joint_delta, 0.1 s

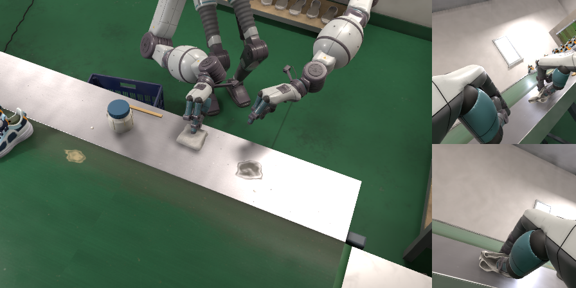R joints 46 29 -6 113 -41 -65 72, 799 -480 837, 67 -43 -60, 33 -55 76, 0, tips 21 44 153, 25 65 155, 9 54 85. L joints 122 12 -102 69 4 18 84, 872 -299 886, 17 -64 -75, -19 72 -66, 0, tips 30 -55 100, 26 -59 153, 8 -54 93. Torso joints 301. Camera 1678 -797 1997, -55 25 -80, 37 93 4

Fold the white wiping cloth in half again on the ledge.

R501500501502502499498506t500495500i499511499m500500507 Lt500500501i500501500m501499500
